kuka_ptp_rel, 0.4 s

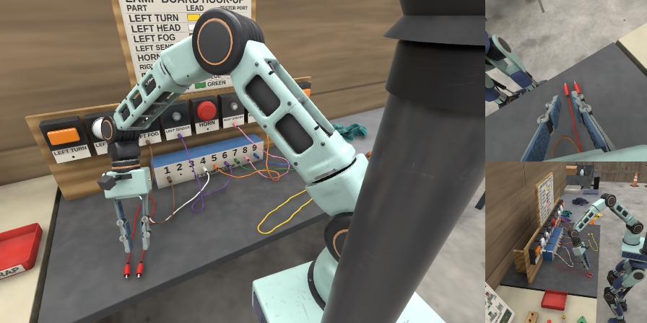R joints -31 43 15 87 11 68 -134, 329 385 72, -43 6 -90, 14 99 0, 28. Torso joints 359. Base. Camera -158 268 558, 81 -28 -52, -33 -94 -1

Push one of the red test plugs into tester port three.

PTP_REL {A1 -0.11, A2 0.15, A3 0.07, A4 0.16, A5 -0.07, A6 -0.18, A7 0.06}
